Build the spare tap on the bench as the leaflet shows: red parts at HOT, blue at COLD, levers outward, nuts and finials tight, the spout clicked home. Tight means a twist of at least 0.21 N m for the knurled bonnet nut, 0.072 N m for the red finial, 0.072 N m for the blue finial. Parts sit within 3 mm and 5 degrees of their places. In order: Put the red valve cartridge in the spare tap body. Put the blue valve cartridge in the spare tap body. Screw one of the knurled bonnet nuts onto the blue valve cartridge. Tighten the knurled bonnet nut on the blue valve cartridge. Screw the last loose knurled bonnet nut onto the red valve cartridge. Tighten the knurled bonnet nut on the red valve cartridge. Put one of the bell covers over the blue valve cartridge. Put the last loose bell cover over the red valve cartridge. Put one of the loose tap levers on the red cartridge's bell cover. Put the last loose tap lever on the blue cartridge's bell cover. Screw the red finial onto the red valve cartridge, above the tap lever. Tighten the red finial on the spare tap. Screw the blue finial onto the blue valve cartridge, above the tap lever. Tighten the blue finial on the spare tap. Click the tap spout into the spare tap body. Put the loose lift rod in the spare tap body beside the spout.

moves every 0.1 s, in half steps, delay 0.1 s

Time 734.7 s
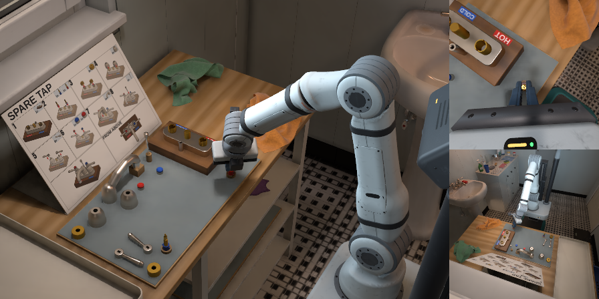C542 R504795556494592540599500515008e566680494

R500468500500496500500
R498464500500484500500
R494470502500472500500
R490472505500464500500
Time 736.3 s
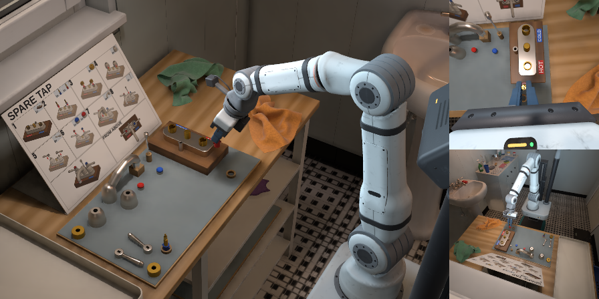C542 R493775564464592518545500589008e573679494

R481488517500460500500
R481488517500460500500
R479490517500458500500
R479492519500460500500
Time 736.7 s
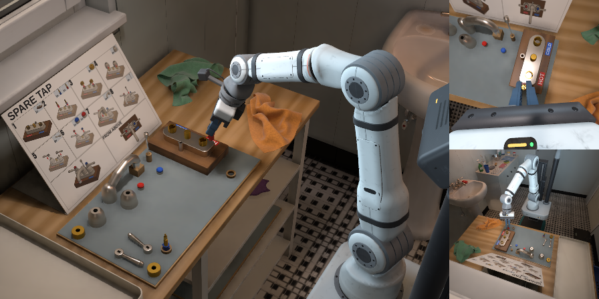C542 R489773568461592507517500598008e569680500

R481494519500462500500
R485500515500466500500
R489506511500472502500
R492514506500482502500
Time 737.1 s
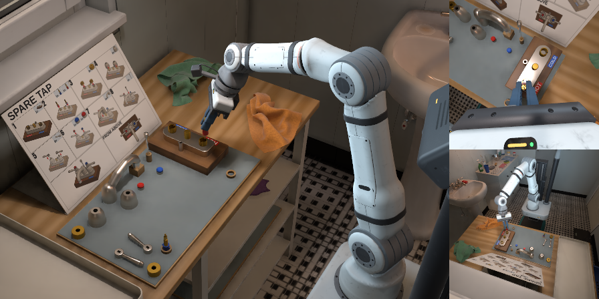C542 R485772571460592497491500600008e565683507

R498518502
R500512500
hold
R500500500
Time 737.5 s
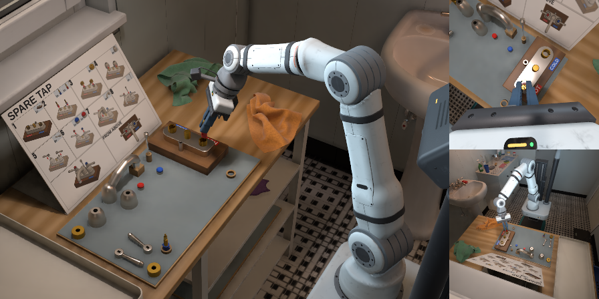C542 R484775572460591495486500599008e563684509

hold
R500500500500500498500
R498502500
R494506498500498500500
R496508498
R498508500
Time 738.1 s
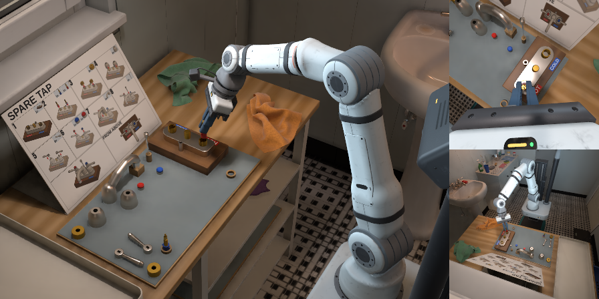C542 R484776572460592494485500599008e562684510

R500508500
R500510500
R500510500
R500510500
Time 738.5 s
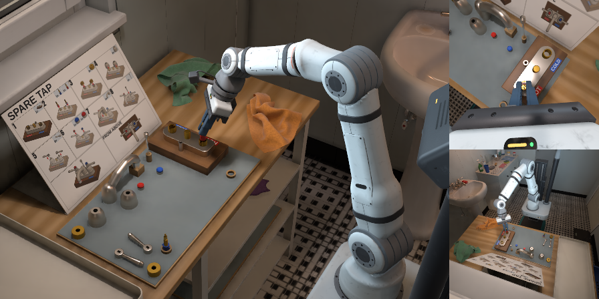C542 R484778572460592494485500599008e562685511

R500510500
R500510500
R500510500
R502510500
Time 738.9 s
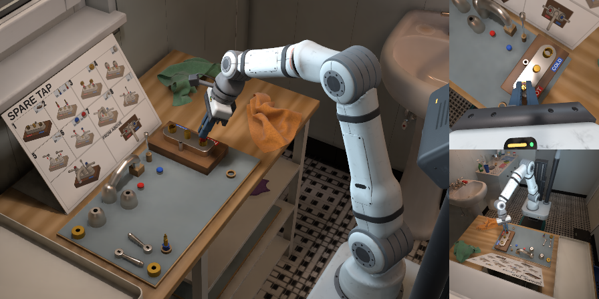C542 R483780572460592494485500599008e561685511

R502508500
R500508500
hold
hold
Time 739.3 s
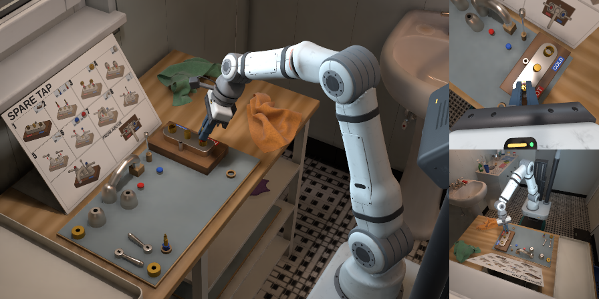C542 R484782572460592494485500599008e561685512

R500504500500484498500
R500504500500470498500
R500504500498476500500
hold
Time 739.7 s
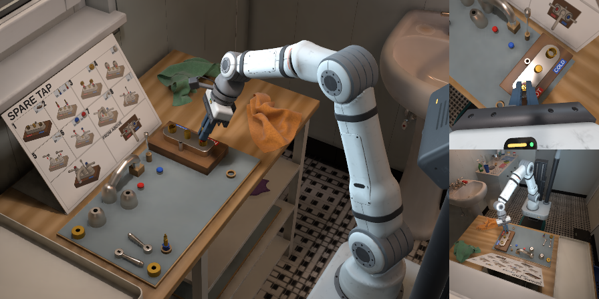C542 R484782572461592490475500597008e560686513

R500504500502504500500
R500504500502510498500
hold
R500504500500502500515
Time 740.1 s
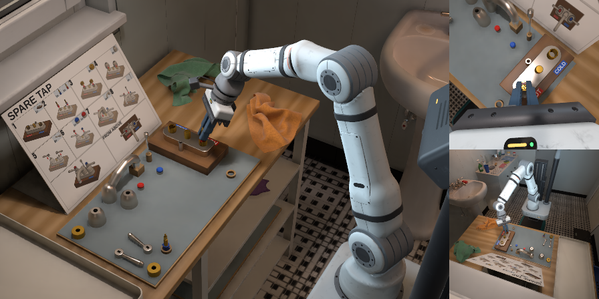C542 R484782572461592490475500597009e560686513

R500504500500500500510
hold
hold
R500496500
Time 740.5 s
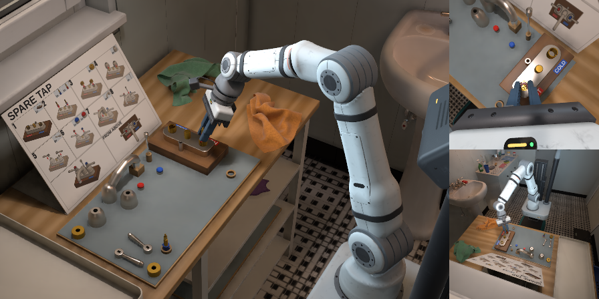C542 R484782572461592490476500597019e560686513

R500478500
R500456498500500500511
R497428486500498500500
R494414468498496500500
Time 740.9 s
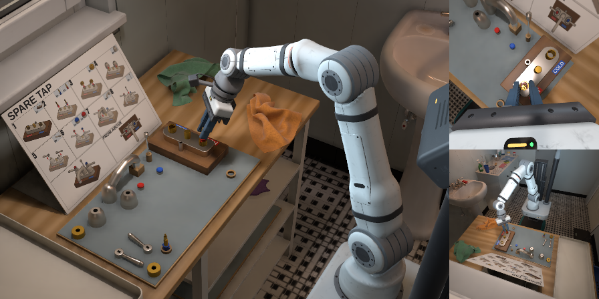C542 R484778572461592491476500597021e561686512

R486424441500494500500
R481448415500494502500
R475476395498494502500
R477496391498494502500
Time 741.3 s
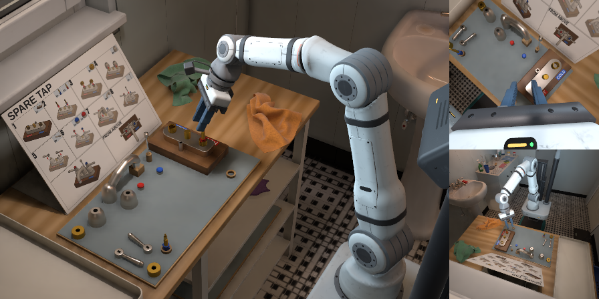C542 R481763561461591489472500596030e566682503

R475512391498492500500
R475520391498492500500
R475526393498492502500
R477530395498494502500
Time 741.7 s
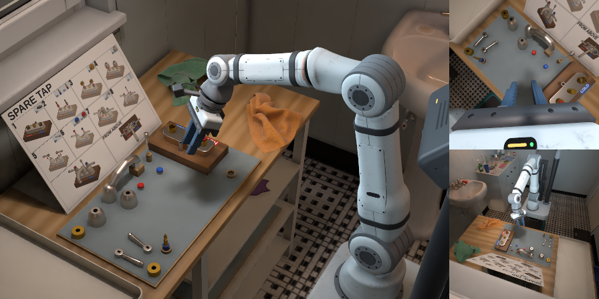C542 R475765538461591487468500595030e569679494

R477534395500494502500
R475538395500494502500
R475540397498492502500
R478540399498492502500
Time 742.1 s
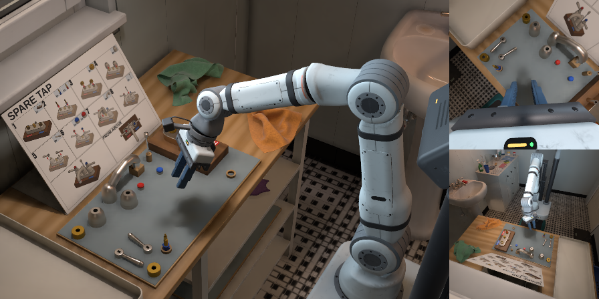C542 R470772516461591485464500593030e570679489

R480540407498494500500
R483538417498494500500
R486530439
R489520459498496502500
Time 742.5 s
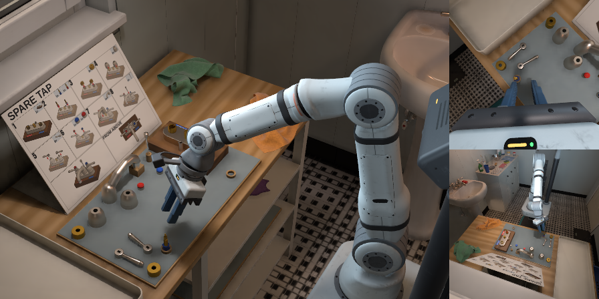C542 R466780496461591482459500591030e566679486

R495508480
hold
hold
hold
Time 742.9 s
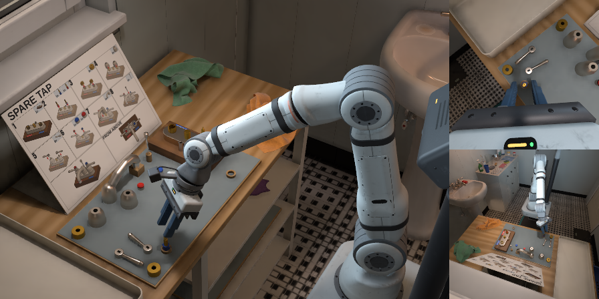C542 R465783491461590481458500591030e565679485

R500508498500502500500
R498518498500504500500
R498534496500506500500
R498542498
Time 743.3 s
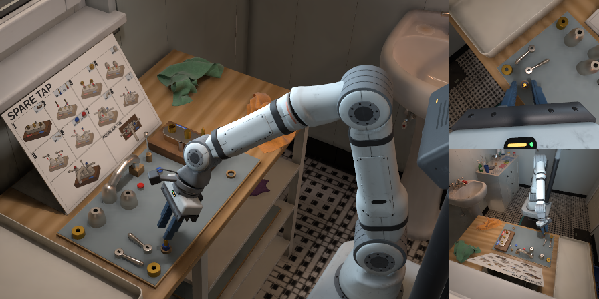C542 R464785491460590482459500591030e564680485

R498540498
R500532500
R500522500
R500514500
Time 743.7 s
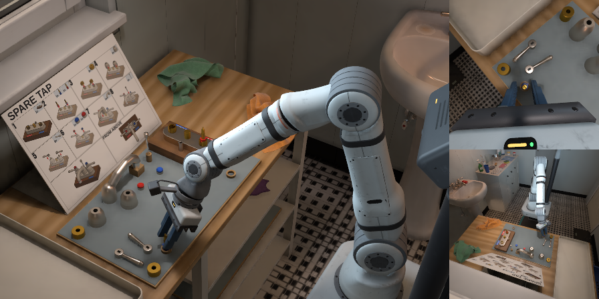C542 R464794490460590482461500592030e558681486

hold
R500502500
hold
R500500500500500500470
hold
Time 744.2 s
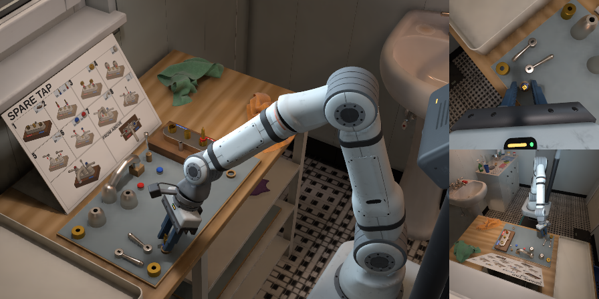C542 R464795490460590483461500592030e557681486

hold
hold
hold
hold
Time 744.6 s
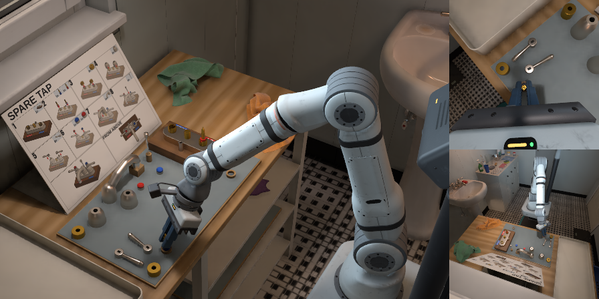C542 R464795490460590483460500592009e557681486

hold
hold
R500482502500502500500
R500466506500504500500
R500452524500516500500
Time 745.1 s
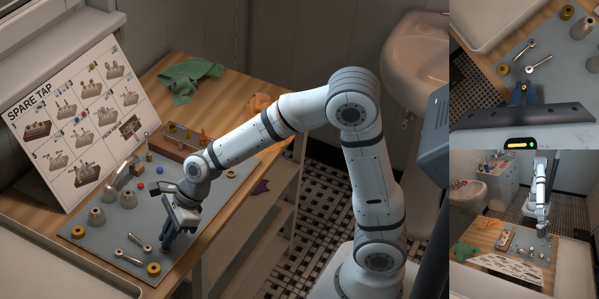C542 R464792491460590483461500592008e558681486

R497450548500528500500
R496454568500536500500
R497460580500540500500
R497468586502542500500
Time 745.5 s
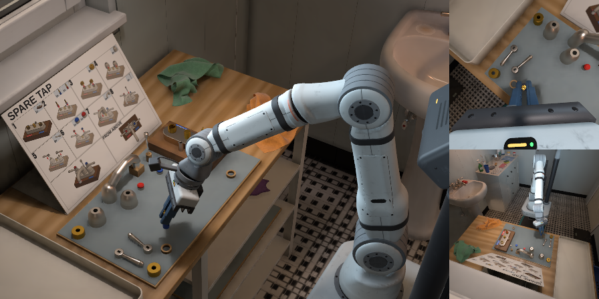C542 R464783501457590491481501598008e564680486

R496470588502540500500
R496474590500540500500
R496478590500540500500
R498480590502542500500
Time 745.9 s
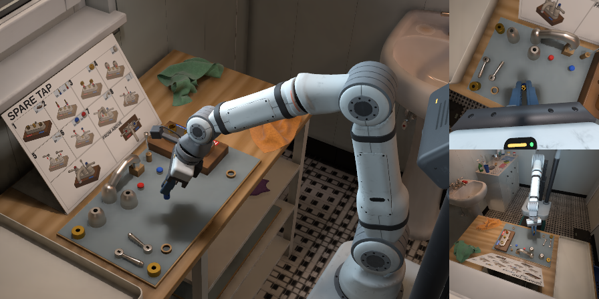C542 R463776522457590505513501599008e565680489

R498480590502542500500
R498480592502540500500
R498482590500540500500
R498486590500540500500
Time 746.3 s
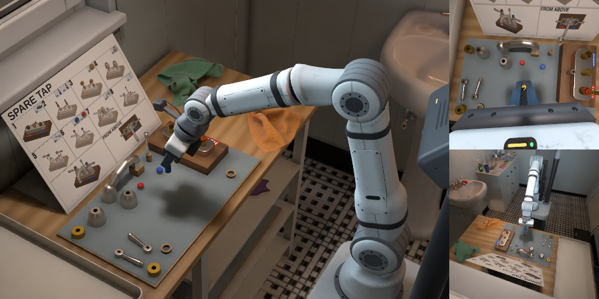C542 R463773539460590516538501592008e563680492

R500486592500542500500
R500488592502542500500
R500488590502540500500
R500492590502540500500
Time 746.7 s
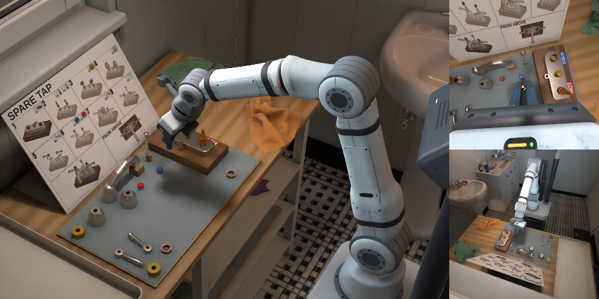C542 R462770558466590527564501577008e558682497

R500494592500540500500
R500498590500540500500
R499504586502538500500
R501512572502534500500
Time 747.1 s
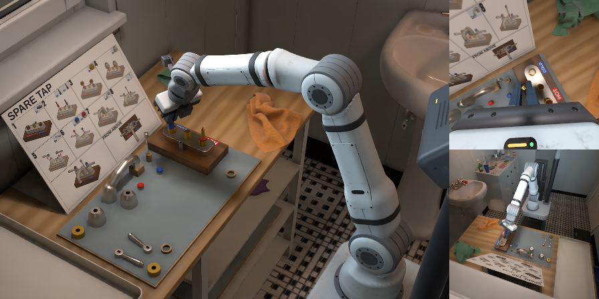C542 R463769577476590535583501556008e551687505

R499520554502528500500
R500526530500516500500
R501526510500506500500
R502514500
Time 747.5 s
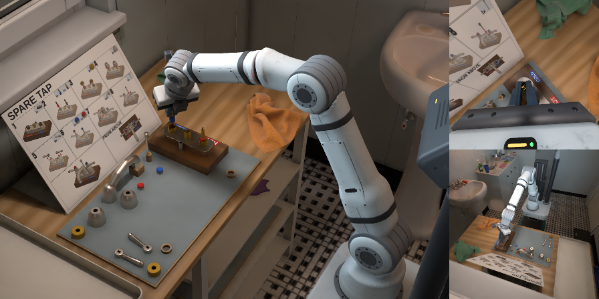C542 R462774587482590539591500541008e545691511

hold
R500500498
R500500500
hold
R498502498500502502500
R496504498
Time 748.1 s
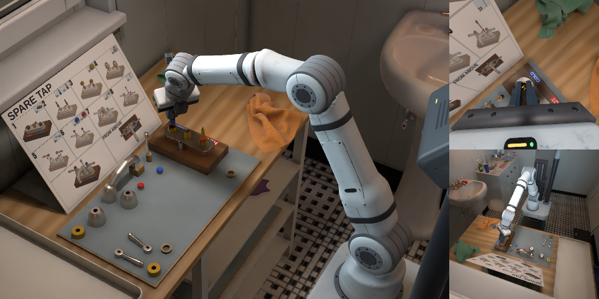C542 R463775586482590539591501541008e545692511

R496508498502502502500
R498510498
R500510498
R502508500
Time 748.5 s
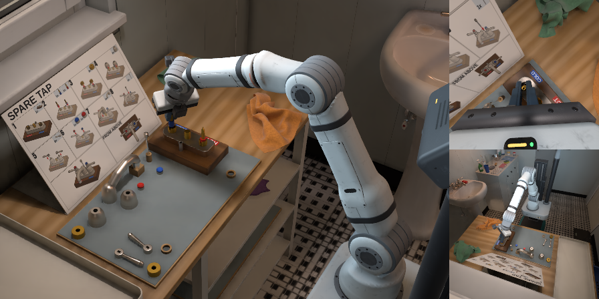C542 R462777586481590540592501540008e544692511

R500508500
R500508500
R500510500
R500512500
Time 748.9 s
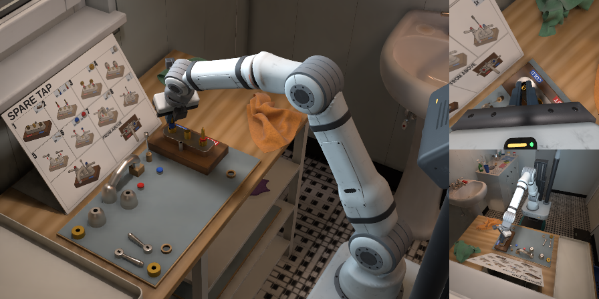C542 R462779586482590540592501540008e544692512

R500510500
R500510500
R500510498
R500508498
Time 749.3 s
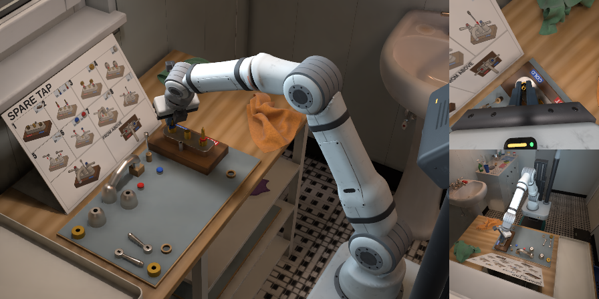C542 R462781586481590540592501540008e543693512

R500504500
hold
hold
R498504500500484500500
R498504498500470500500
